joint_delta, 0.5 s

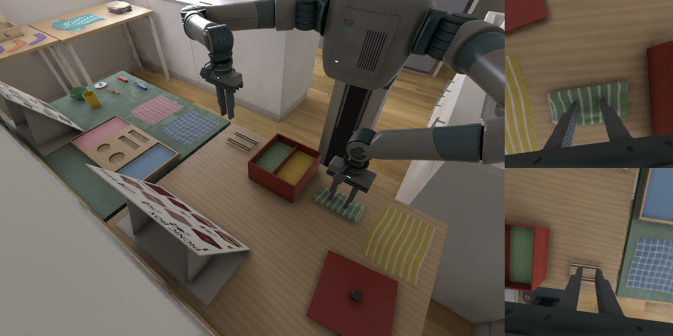R joints 82 59 -77 124 -90 98 -115, 496 -304 189, 1 -1 -100, -1 -100 1, 25. L joints 95 35 -123 121 -103 62 -93, 484 173 21, 0 0 -100, -1 -100 0, 45. Torso joints 678. Base. Camera 1027 232 722, -52 -42 -75, -60 80 -3

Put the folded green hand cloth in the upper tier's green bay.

L494499499496494497501500 B500500500
